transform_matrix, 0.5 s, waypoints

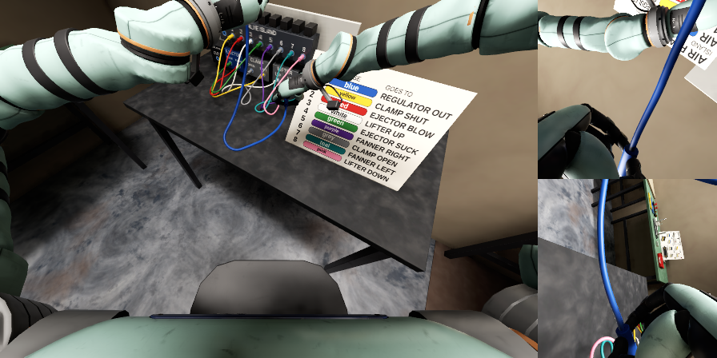R 599 -49 181, 46 5 -89, 0 100 5, 3, tips 16 27 90, 15 48 91, 6 38 52. L 559 42 431, 99 -2 10, 3 99 -11, 2, tips 15 -28 90, 16 -47 91, 6 -38 52. Base. Head 0 52. Camera 123 0 522, 53 0 -85, 0 -100 0
right matrix: -0.890 -0.004 0.456 0.599 0.021 0.999 0.050 -0.049 -0.456 0.054 -0.889 0.181; gripper: 0.003; thumb: 0.016 0.027 0.090; index: 0.015 0.048 0.091; middle: 0.006 0.038 0.052
left matrix: 0.099 0.028 0.995 0.559 -0.114 0.993 -0.017 0.042 -0.989 -0.112 0.102 0.431; gripper: 0.002; thumb: 0.015 -0.028 0.090; index: 0.016 -0.047 0.091; middle: 0.006 -0.038 0.052
base: 0.000 0.000 0.000
head: 0.001 0.908

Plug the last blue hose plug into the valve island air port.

right matrix: -0.888 0.044 0.459 0.601 0.063 0.998 0.026 -0.053 -0.456 0.052 -0.888 0.185; gripper: 0.000; thumb: 0.016 0.033 0.087; index: 0.017 0.042 0.088
left matrix: 0.094 0.082 0.992 0.564 -0.119 0.990 -0.070 0.040 -0.989 -0.111 0.102 0.434; gripper: 0.000; thumb: 0.015 -0.035 0.087; index: 0.017 -0.042 0.088; middle: 0.006 -0.038 0.053
